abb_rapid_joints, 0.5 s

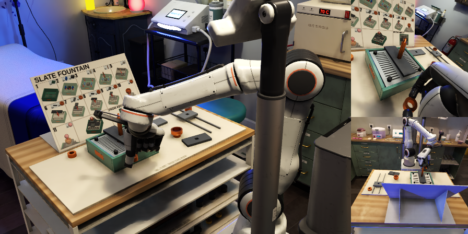R joints -36 -18 129 -63 75 92, 467 132 71, 19 14 -97, 58 -81 0, 13, tips 24 42 154, 25 90 156, 9 64 89, -14 60 80, -31 59 73. Torso joints 350. Base. Camera -448 727 740, 68 -59 -43, -67 -74 -5
MoveAbsJ [-36.0,-18.0,128.8,-63.0,74.5,92.0], vmax, fine, tool0;
g_MoveTo 13.2;
Set_thumb [24.1,42.2,154.1];
Set_index [24.7,89.6,156.2];
Set_middle [9.0,63.8,89.4];
Set_ring [-14.1,60.0,80.1];
Set_little [-30.9,59.1,73.1];
Set_torso [350.0];
Set_base [0.0,0.0,0.0];

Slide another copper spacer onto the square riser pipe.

MoveAbsJ [-19.5,-17.9,116.5,-45.1,60.8,54.3], vmax, fine, tool0;
g_MoveTo 0.0;
Set_thumb [25.4,50.4,151.2];
Set_index [26.7,81.4,153.0];
Set_middle [9.0,64.1,89.2];
Set_ring [-14.3,60.6,79.5];
Set_little [-30.3,59.1,73.0];
